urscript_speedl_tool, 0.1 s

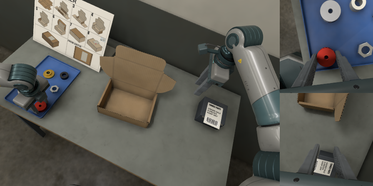R 313 570 370, -5 100 1, 27 0 96, 39. L -336 785 348, -12 99 6, 42 0 91, 49. Camera 806, 12 86 49, 99 -14 0

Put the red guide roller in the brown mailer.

speedl(in_tool([0.000, 0.000, 0.000, 0.00, 0.00, 0.00]), a=5) # right
rq_move(177) # right
speedl(in_tool([0.016, 0.003, -0.107, 0.06, 0.07, 0.01]), a=5) # left
rq_move(176) # left
